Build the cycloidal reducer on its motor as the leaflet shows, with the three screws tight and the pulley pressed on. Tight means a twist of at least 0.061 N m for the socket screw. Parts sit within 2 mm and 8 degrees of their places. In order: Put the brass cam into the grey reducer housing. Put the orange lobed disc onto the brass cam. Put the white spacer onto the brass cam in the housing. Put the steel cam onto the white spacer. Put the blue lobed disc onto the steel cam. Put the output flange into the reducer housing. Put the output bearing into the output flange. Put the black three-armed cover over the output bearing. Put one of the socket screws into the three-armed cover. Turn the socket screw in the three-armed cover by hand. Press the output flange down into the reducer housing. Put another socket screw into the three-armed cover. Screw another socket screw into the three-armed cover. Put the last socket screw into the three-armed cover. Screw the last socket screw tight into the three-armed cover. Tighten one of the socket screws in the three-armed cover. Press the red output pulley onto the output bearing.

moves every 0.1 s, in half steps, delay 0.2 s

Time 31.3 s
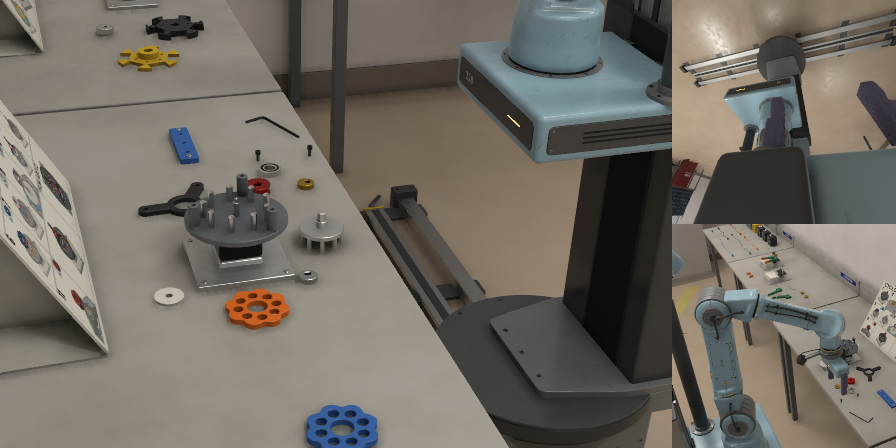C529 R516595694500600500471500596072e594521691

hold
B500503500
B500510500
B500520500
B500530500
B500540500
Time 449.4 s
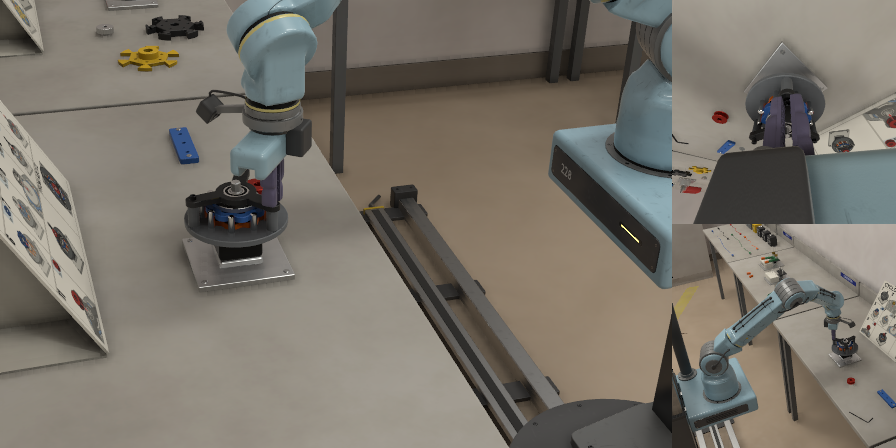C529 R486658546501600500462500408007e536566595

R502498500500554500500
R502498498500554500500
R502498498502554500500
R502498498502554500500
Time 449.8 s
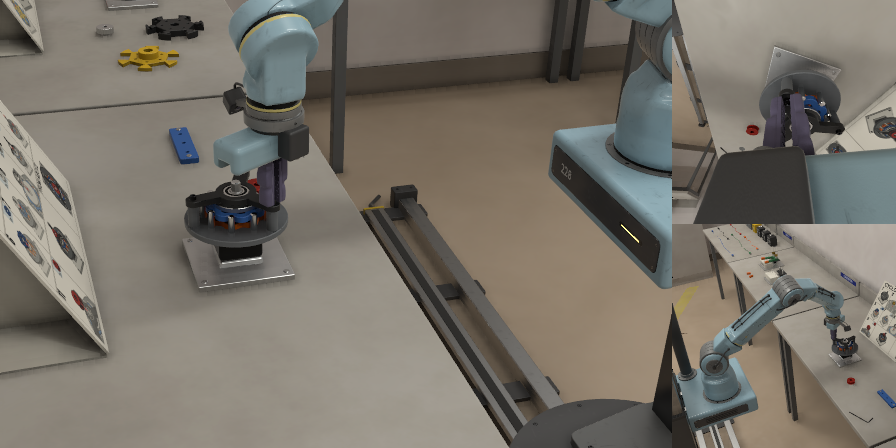C529 R486658546500600499428500431007e538564593

R502498500500554500500
R502498500500554500500e504494492
R500498500500554500500
R500498500500554500500
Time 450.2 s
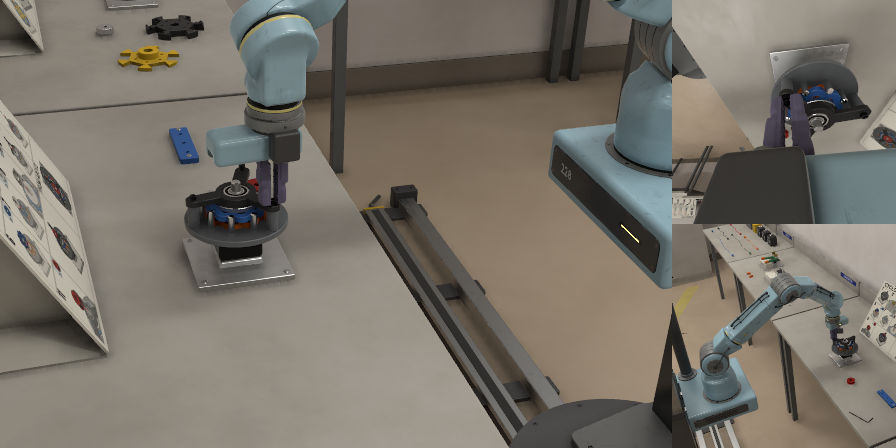C529 R486658546500600499406500466007e539562589

R500498500500554500500
R500498500502554500500
R500498500502554500500
R500498500500554500500
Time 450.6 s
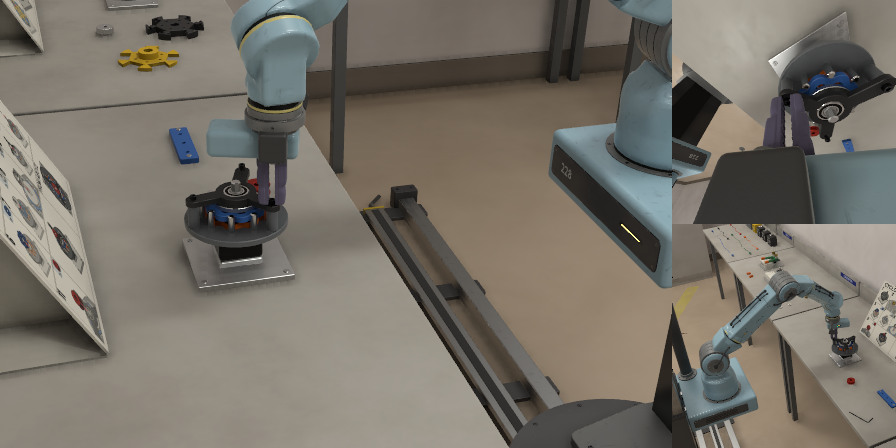C529 R486658545500600499400500508007e541561587

R500498500500554500500
R500498500500554500500
R500498500500554500500
R500498500500554500500
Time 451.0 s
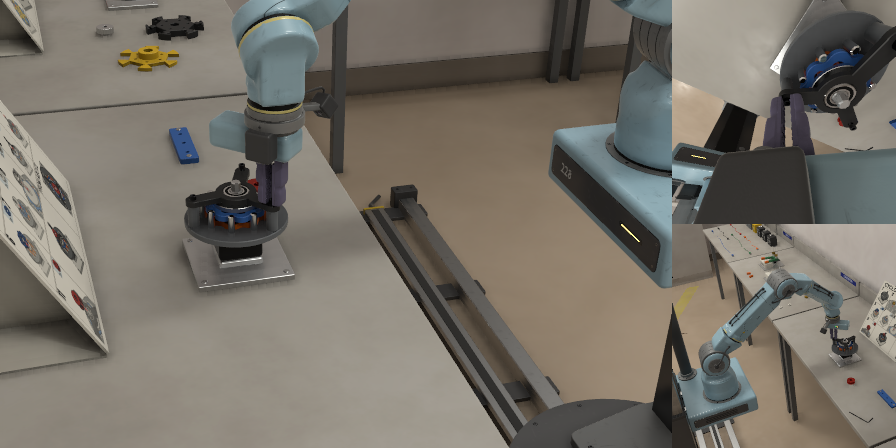C529 R486658545500600499415500552007e543560582

R500498500502554500500
R500498500502554498500
R500498502500554498500
R500498502500554500500
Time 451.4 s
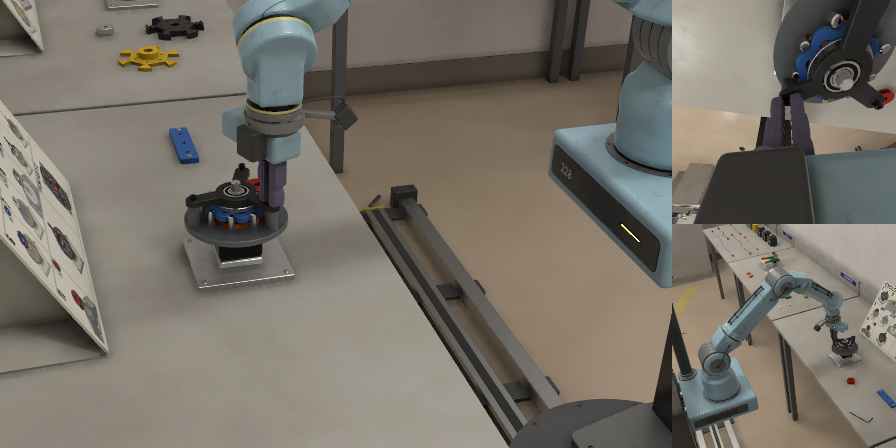C529 R486658545499600499439500579007e544560579

R500498502500554500500
R500498502500554500500
R500500502502550500500
R500500502502530498500
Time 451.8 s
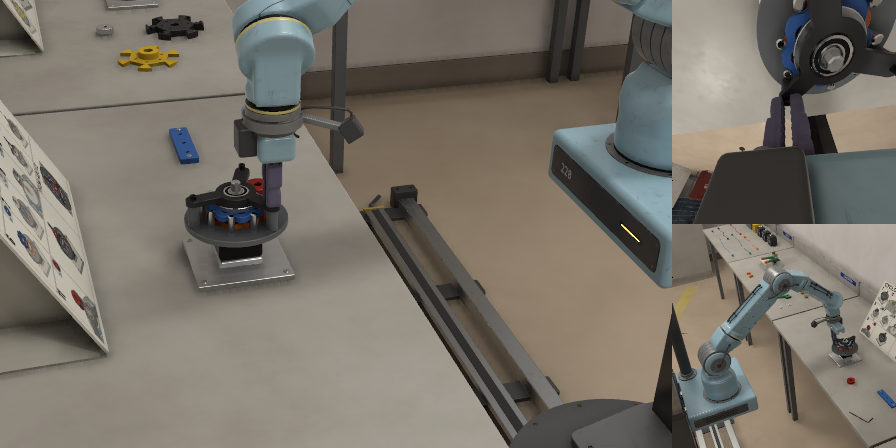C529 R486658545499600499477501597007e545560575

R500500502500510498500
hold
hold
R502498502500510500500
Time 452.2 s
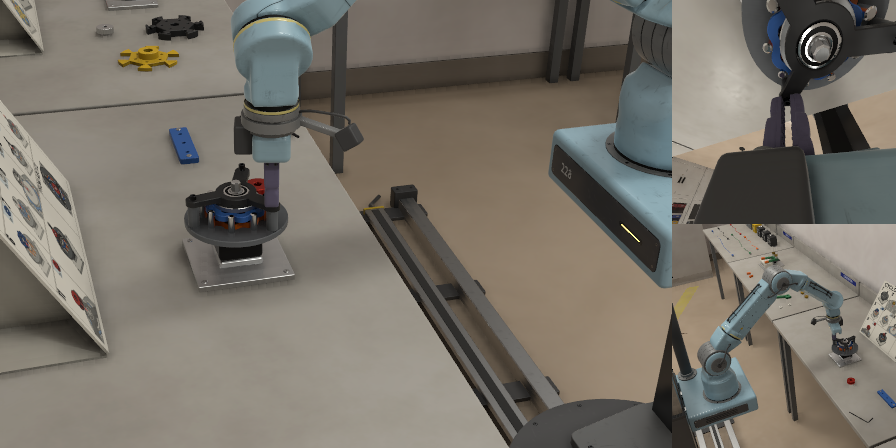C529 R486658545500600499496501600007e546560573

R502498502500522500500
R500498502502526500500
R500498502502526500500
R500498502500528500500
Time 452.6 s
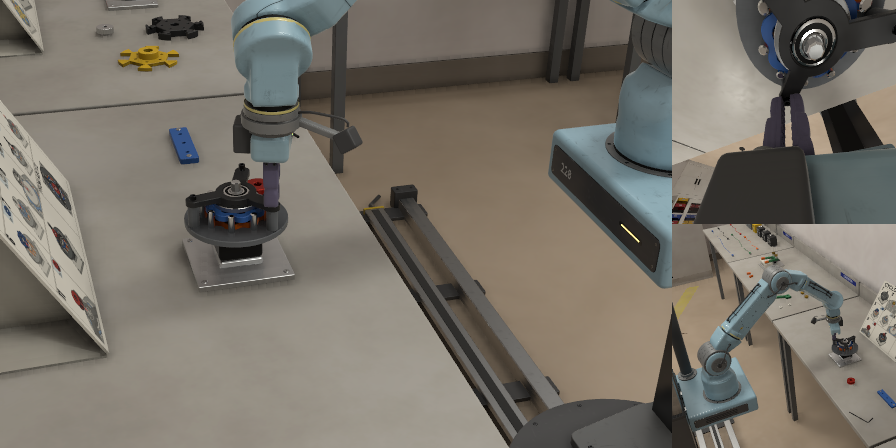C529 R486658545500600500509500600007e547560572

R500498502500528500500
R500498502500526500500
R500498502500526500500
R502498502500526500500
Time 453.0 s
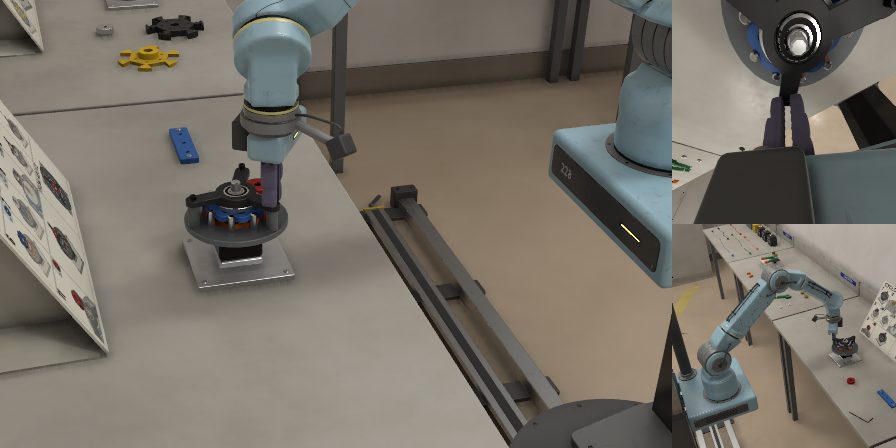C529 R485658545499600500528501596007e547560570

R502498502500526500500
R502498502500528498500
R500500502502528498500
R500498502502526500500
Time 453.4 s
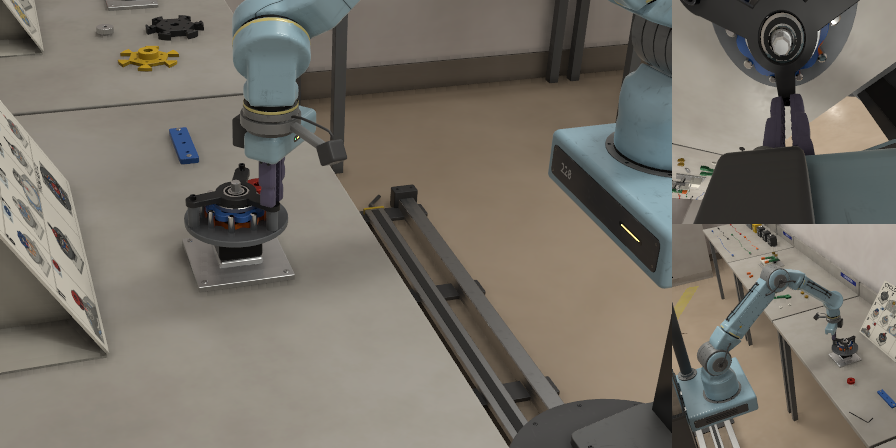C529 R485658545499600500549501587007e548560568

R500498502500526500500
R500498502500526500500
R500498502500526500500
R500498502500528500500
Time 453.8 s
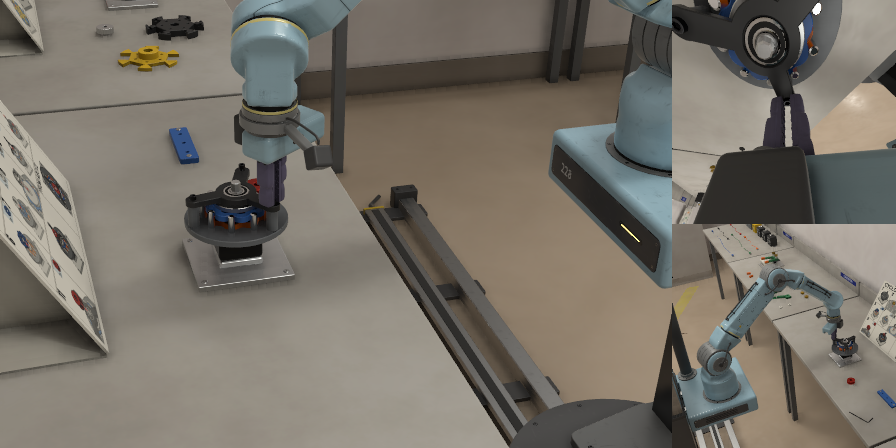C529 R485658545499600500566500575007e549560566

R500498502500528500500
R500498502500526500500
R500498502500526500500
R500498502500528500500
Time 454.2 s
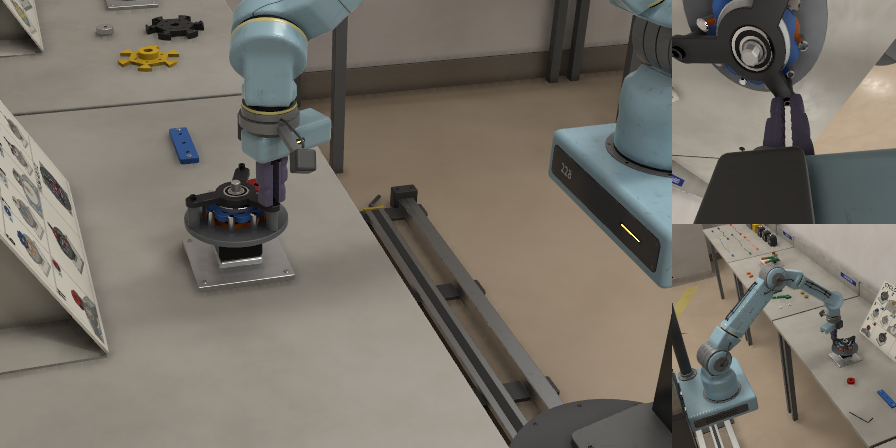C529 R485658545500600500579500562007e550561564

R500498502500526500500
R500498502500526500500
R500498502500528500500
R500498502500528500500
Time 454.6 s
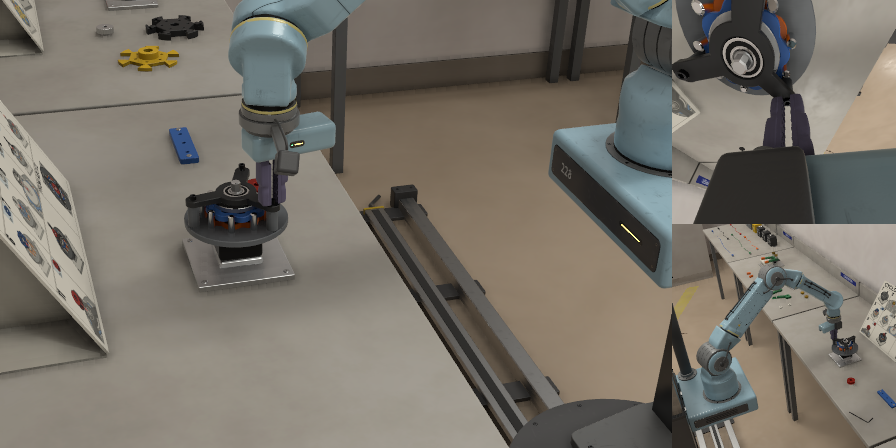C529 R485658545499600500590500544007e551561562

R500498502500526500500
R500498502500526500500e500500498
R500498502500528500500
R500498502500528500500
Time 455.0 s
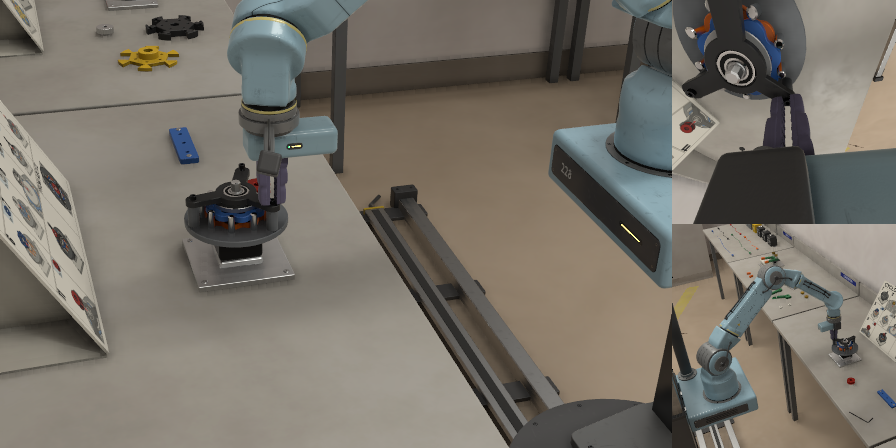C529 R485658545500600500597500525007e551562560

R500498500500526500500
R502498500500526500500
R502498502500528500500
R500498502500528500500
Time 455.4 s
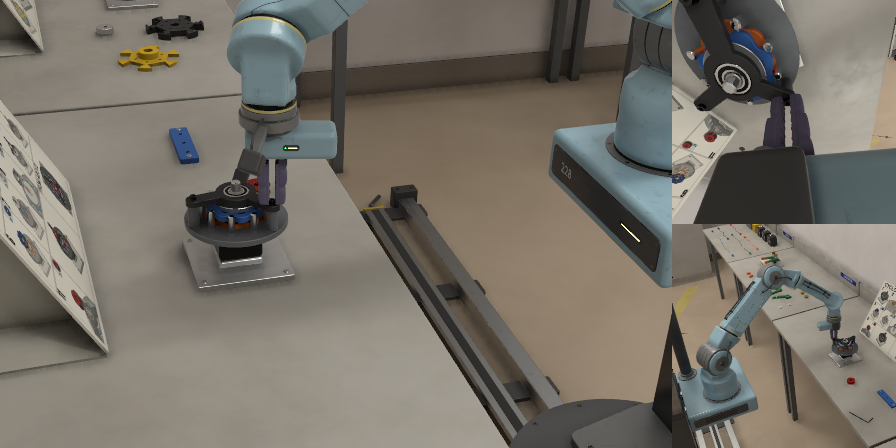C529 R485658545500600500600500504007e552562559

R500498502500528498500
R500498502500526500500
R500498502502526500500
R500498502502528500500
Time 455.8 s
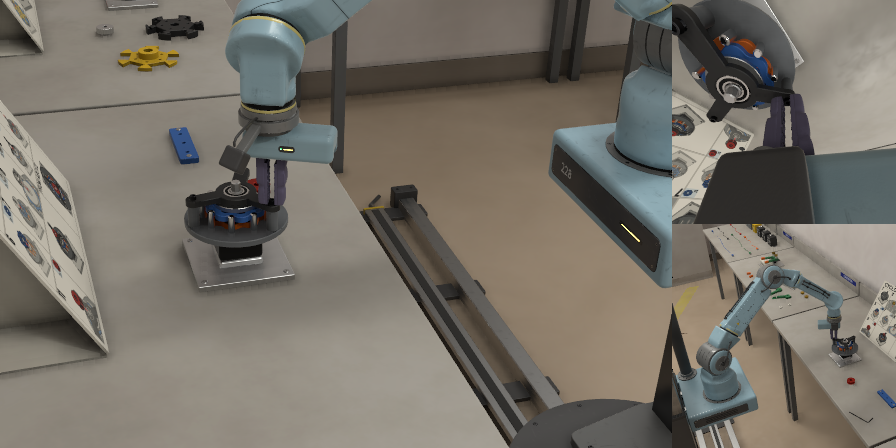C529 R485658545500600500598500480007e553563556

R500498502500528500500
R500498502500526500500
R502498502500526500500
R502498502500520500500
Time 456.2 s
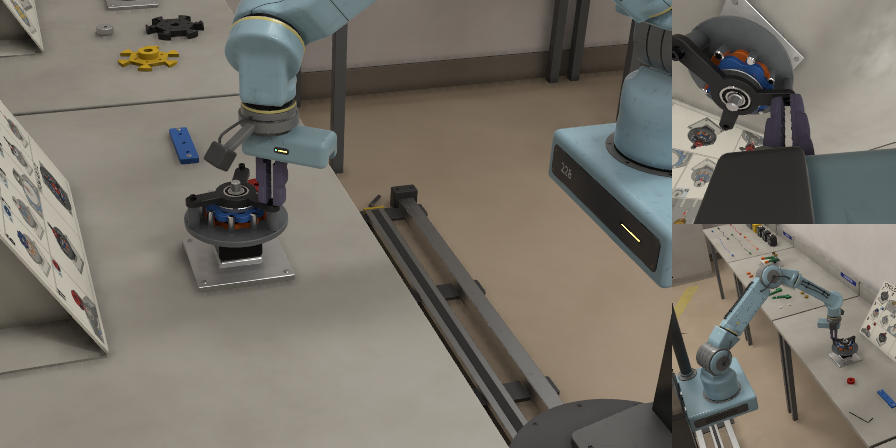C529 R485658546500600500592500461007e554564554

R502498502500514500500
R500498502500510500500
R500498502500508500500
R502498502500508500500
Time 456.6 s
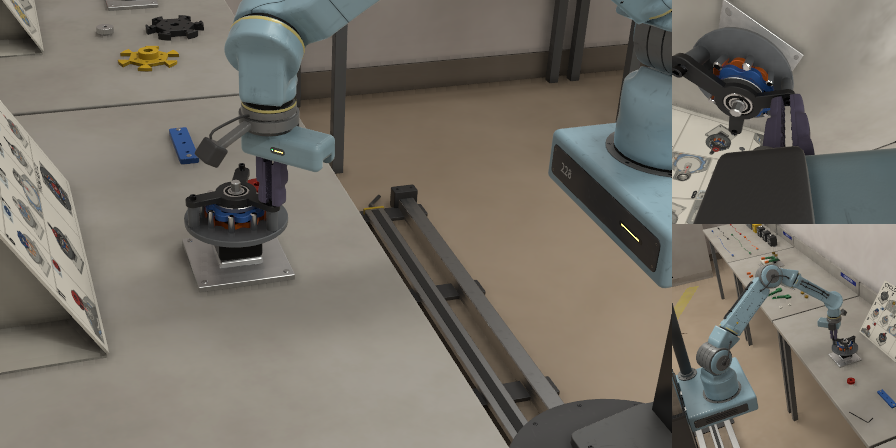C529 R485658546500600500587500450007e554564553

R502498500500510500500
R502498502500516500500
R502498502500524500500
R500498502500528500500
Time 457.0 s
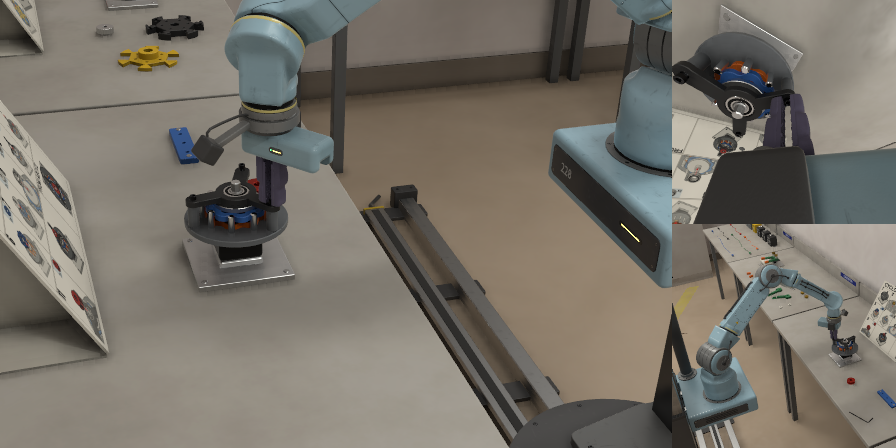C529 R485658546500600500582500442007e554564552

R500498500500526500500
R500498500500520500500
R500498500500512500500
R500498500500510500500
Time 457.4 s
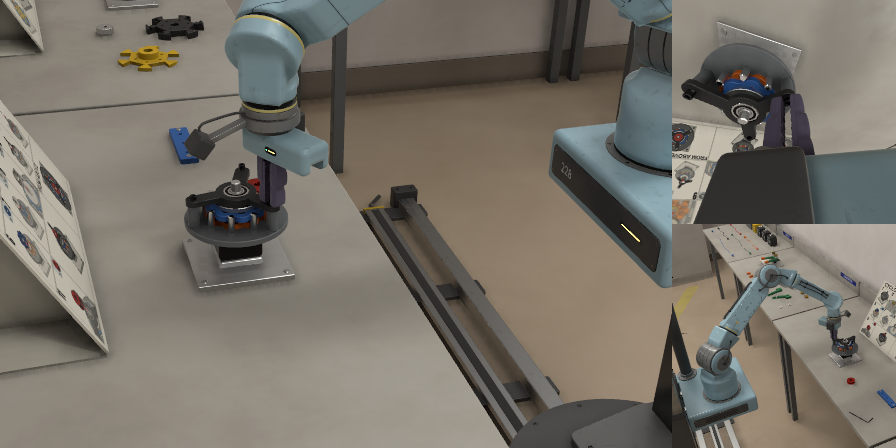C529 R485658546500600500570500428007e555565550

R500498500500510500500
R500498500500508500500
R500498500500508500500
R500498500500506500500
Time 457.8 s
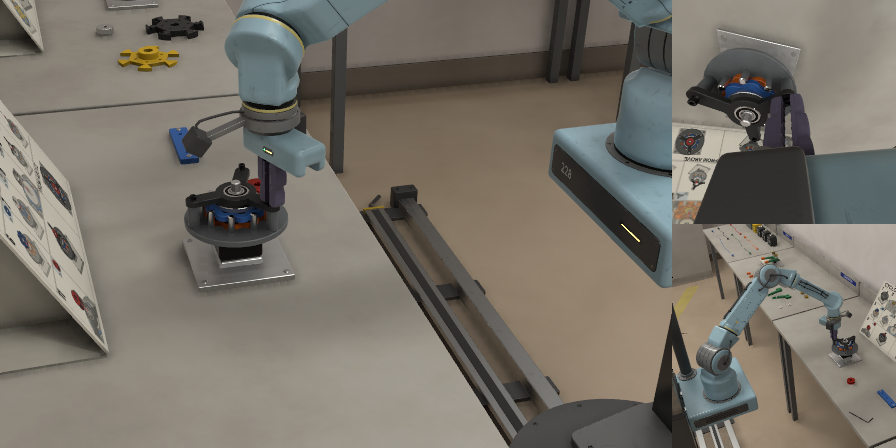C529 R485658546500600500565500424007e555566549

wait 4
R500496500
hold
hold
hold
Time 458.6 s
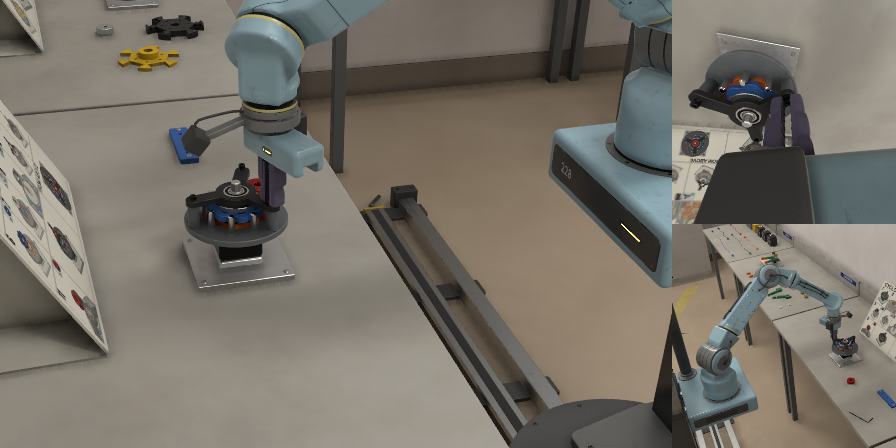C529 R485658546500600500563500422007e556566549

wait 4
R500494500500508500500
R502494500500516500500
R502494500500518500500
R502494500500518500500
R502494500500514500500
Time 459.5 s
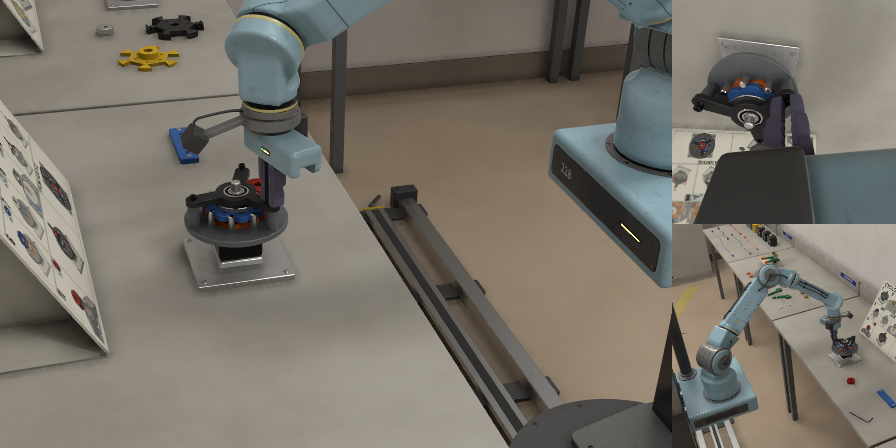C529 R485658546500600500555500417007e556566548

R500494500500508500500
R500494500500506500500
R500494500500506500500
R500494500500508500500
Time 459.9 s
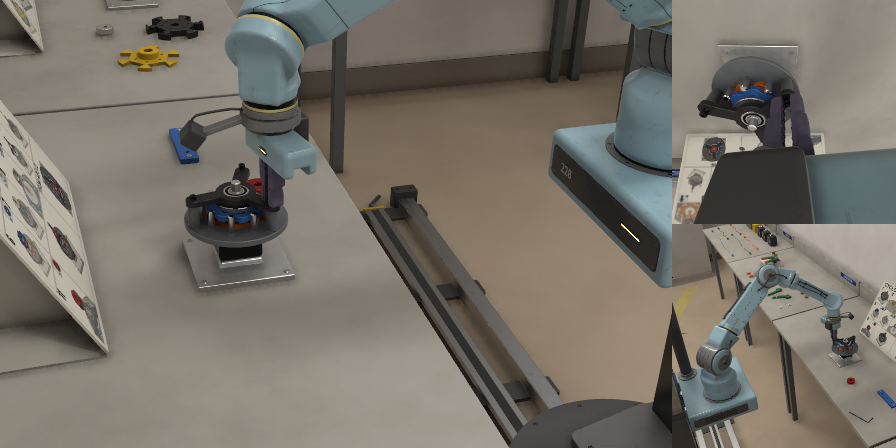C529 R485658546500600500549500413007e556567547

R500494500500508500500
R500494500500506500500
R500494500500506500500
R500494500500506500500
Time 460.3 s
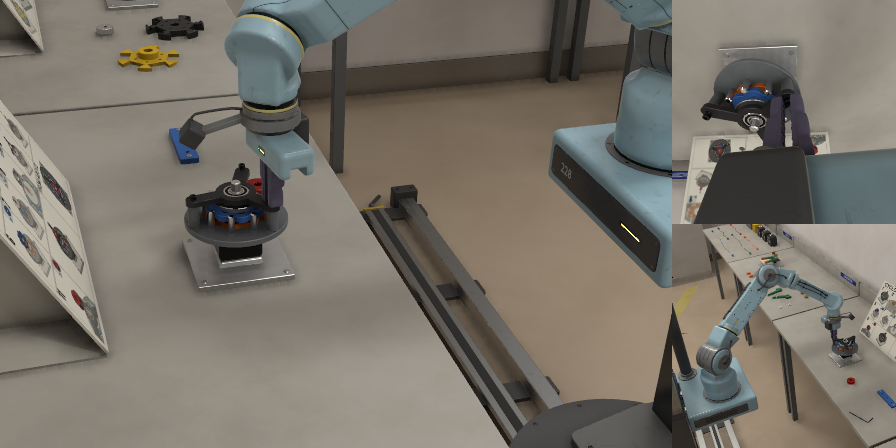C529 R485658546501600500545500411007e556567547

R500494500500506500500
R500494500500508500500
R500494500500508500500
R500494500500512500500
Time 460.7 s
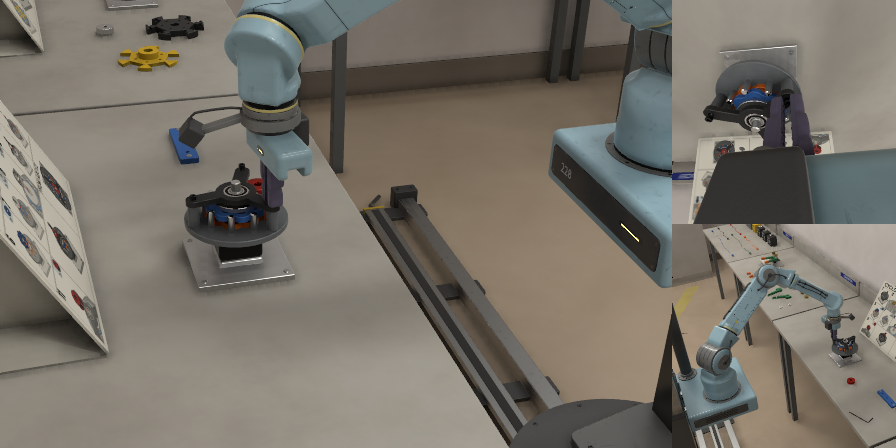C529 R485658546501600500541500409007e557567546

R500496500500516500500
R500496500500512502500
R500496500500508502500
R500496500500508500500
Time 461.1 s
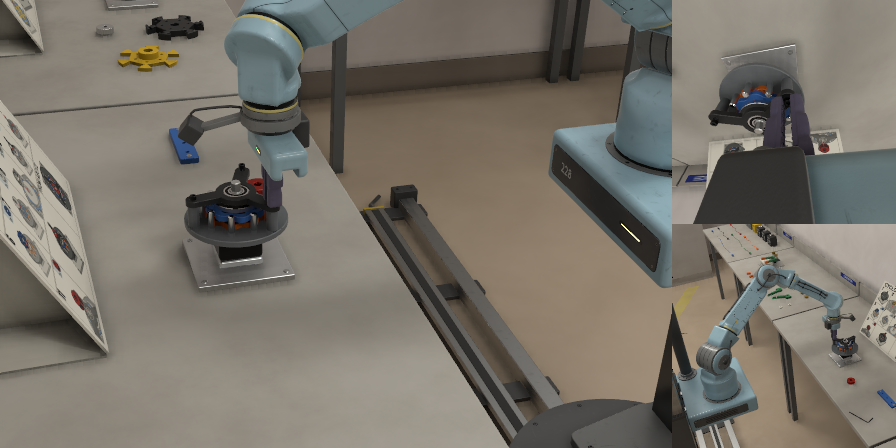C529 R485658546500600500532500405007e557568545

R500496500500508500500
R500496500500506500500
R500496500500506500500
R500496500500506500500
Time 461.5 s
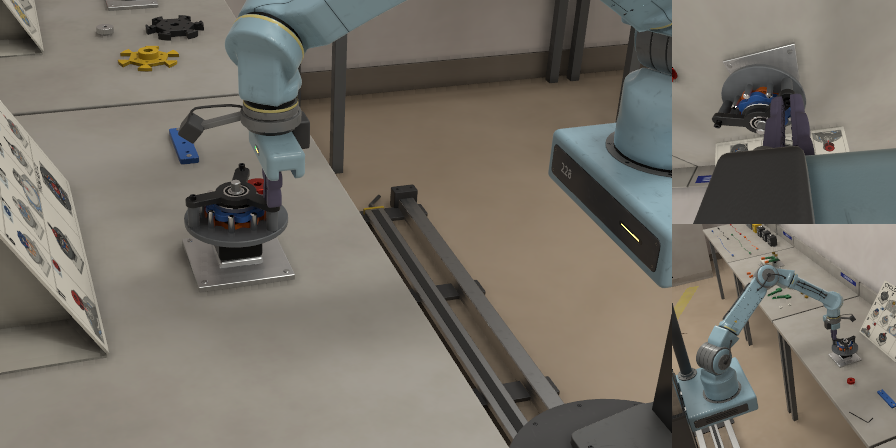C529 R485658546500600500528500404007e557568545

R500496500500508500500
R500496500500508500500
R500496500500506500500
R500496500500506500500
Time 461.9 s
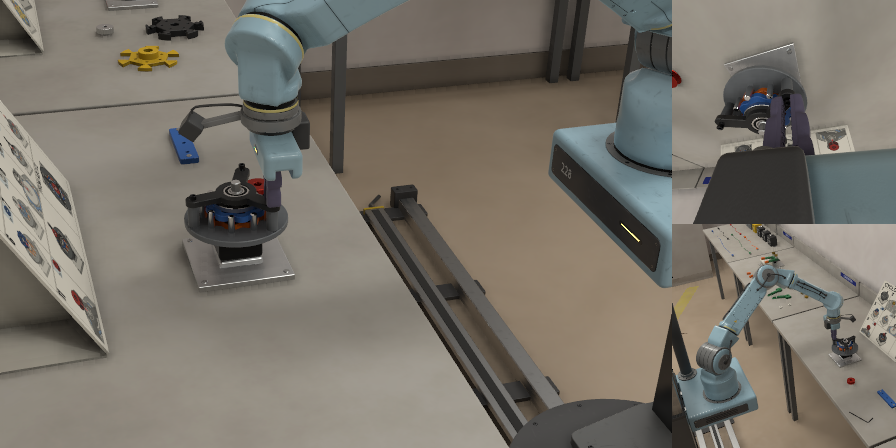C529 R485658546501600500523500403007e557569544

R500496500500508500500
R502496500500512500500
R502496500500516500500
R502496500500514500500
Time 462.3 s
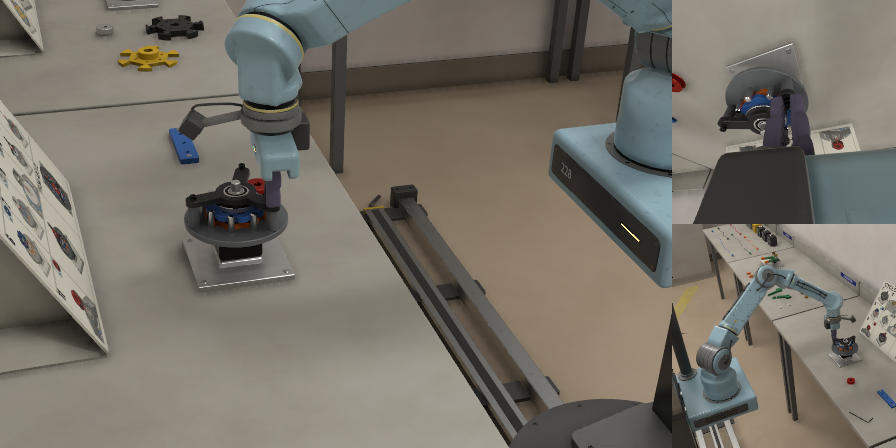C529 R485658546501600500517500401007e558569544

R502496500500508500500
R502496500500506500500
R500496500500506500500
R500496500500506500500
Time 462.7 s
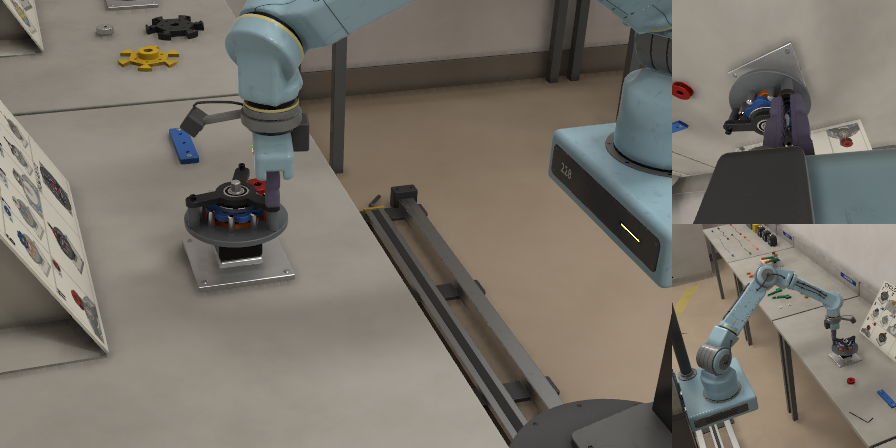C529 R486658546501600500510500400007e558570543

R500496500500508500500
R502496500500512500500
R502496500500516500500
R502496500500514500500
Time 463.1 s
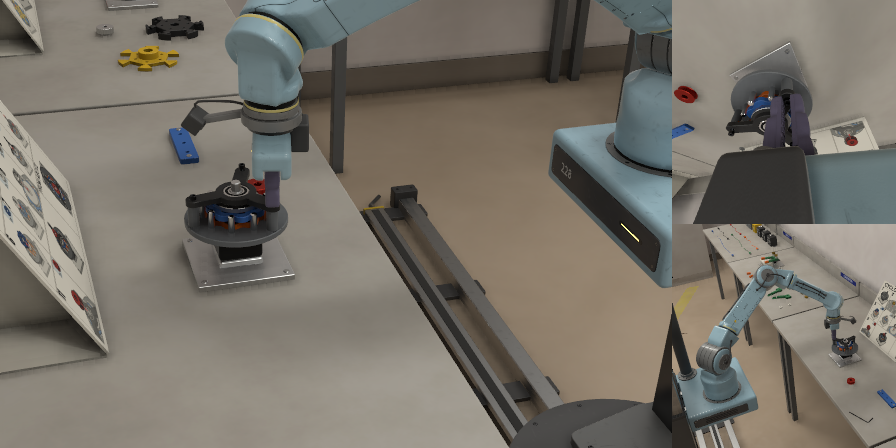C529 R486658546501600500504500400007e558570542

R500496500500510500500
R500496500500508500500
R500496500500506500500
R500496500500506500500
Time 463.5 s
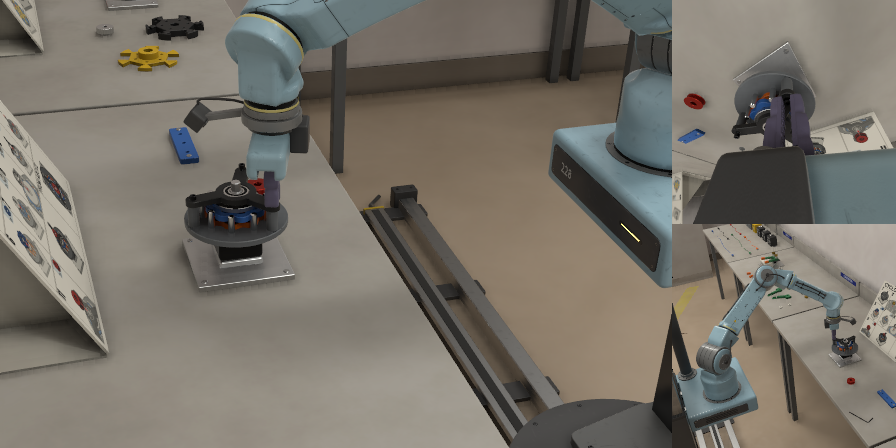C529 R486658546501600500495500400007e559571541

R500500500500498500500
hold
hold
hold
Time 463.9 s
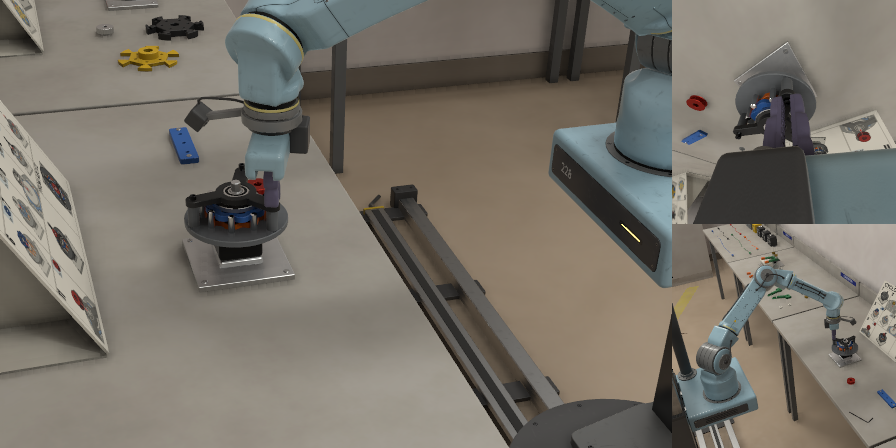C529 R486658546501600500494500400007e559571541

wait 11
R500500500500508500500
R500500500500516500500
R500500500500518500500
R500500500500518500500
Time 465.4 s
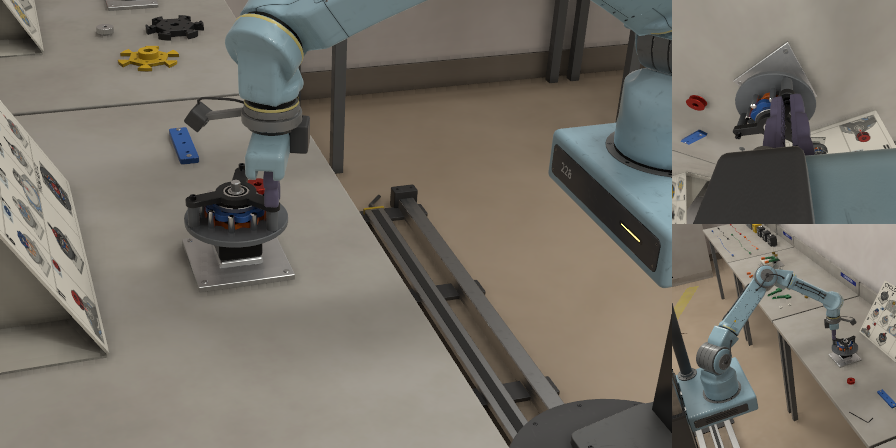C529 R486658546501600500492500400007e559571541

hold
R500500500500504500500
hold
hold
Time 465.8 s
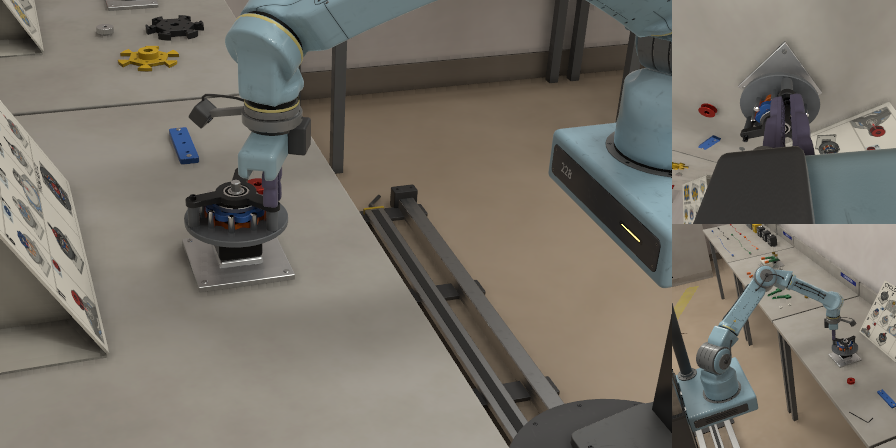C529 R486658546501600500481500402007e559572540

hold
hold
R500502500
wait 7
R500502500500508500500
R500502500500516500500e505512486
R502502500500520500500
R502502500500518500500e507516482
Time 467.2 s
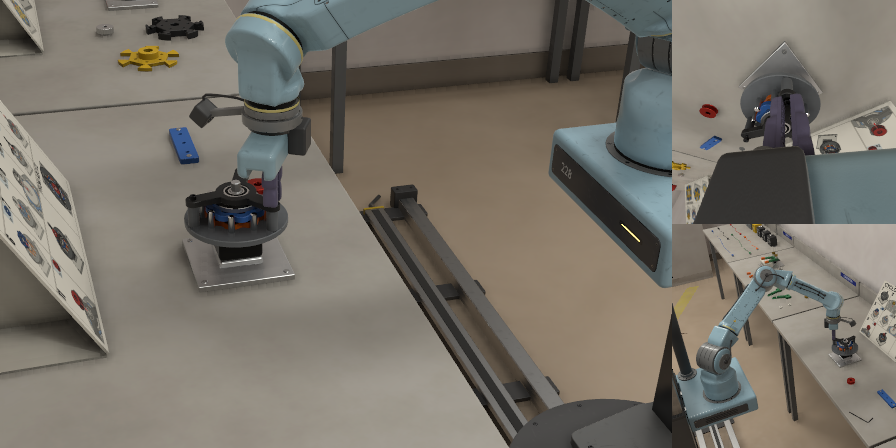C529 R486658546501600500477500403007e559573539

R502502500500514500500
R500502500500510500500
R500502502500508500500
R500502502500506500500e503512490
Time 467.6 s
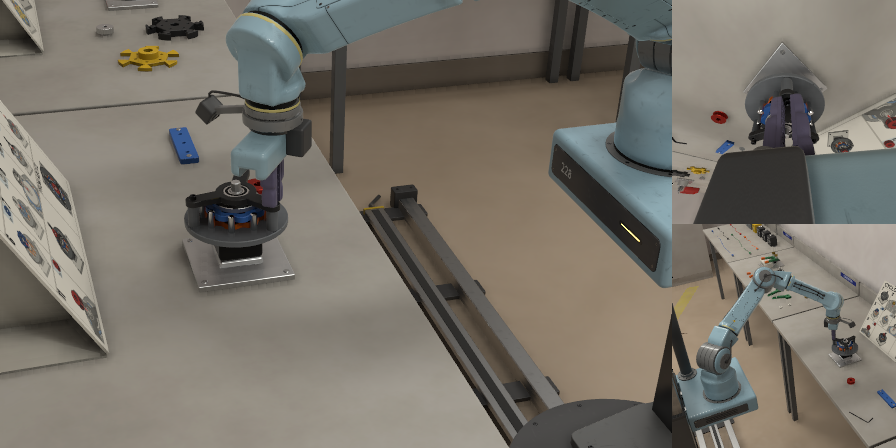C529 R486658546501600500466500406007e560575536

R500502500500506500500
R500502500502508500500
R500502500502512500500
R500502500500516500500e503518486
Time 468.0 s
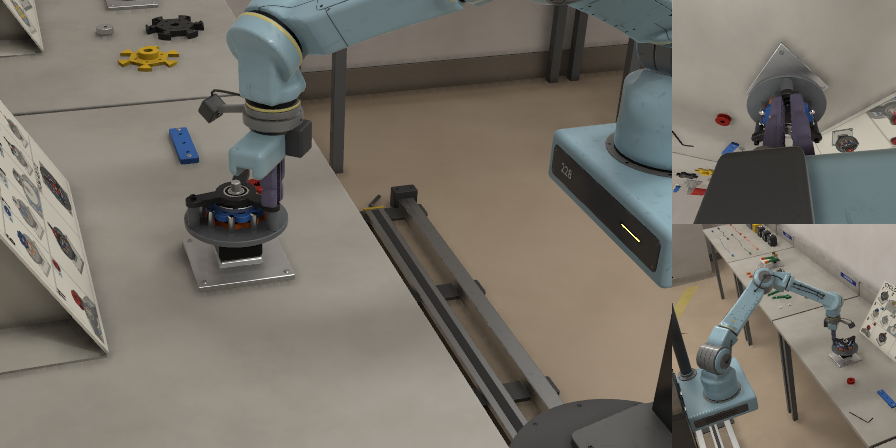C529 R486658546501600499463500407007e561577535

R500502500500520500500
R500502500500520500500e505522482
R500502500500518500500
R500502500500518500500e503524484
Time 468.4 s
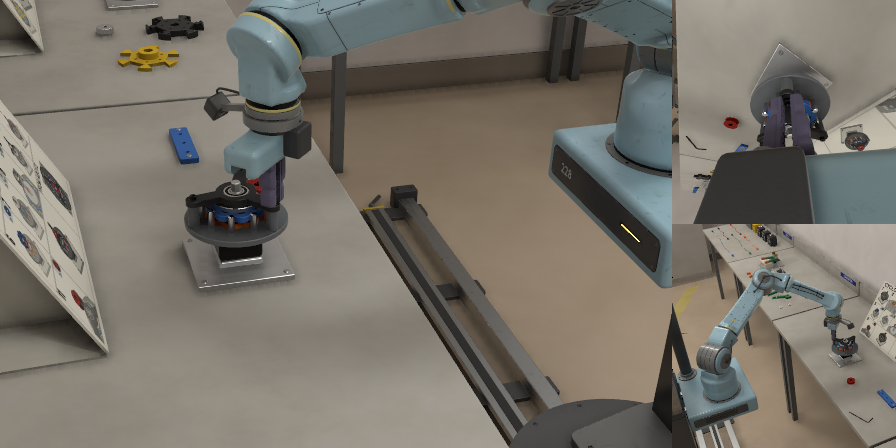C529 R486658546501600500451500413007e562581532

hold
hold
hold
hold
